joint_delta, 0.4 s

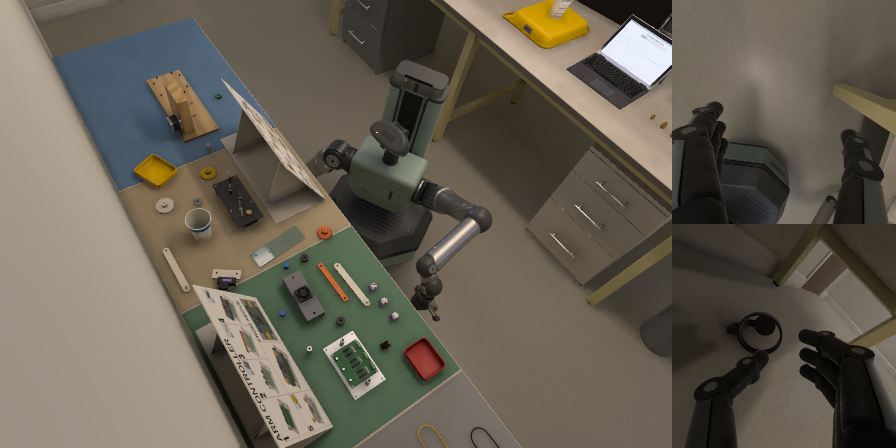R joints 11 38 -30 56 80 -60 87, 395 -746 91, -7 -97 -23, -70 -11 70, 34, tips 0 -27 145, 23 25 147, 0 25 147, -23 25 146. L joints 144 35 -144 85 -79 43 -96, 558 364 467, 0 0 -100, 77 -63 0, 126, tips 0 76 145, 23 -74 147, 0 -74 147, -23 -74 147. Torso joints 37. Base. Camera 1374 266 2160, -51 -18 -84, -45 89 8

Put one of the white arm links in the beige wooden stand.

R501500521476455513540501t500500500i500500500m500500501r500500500 B500500500
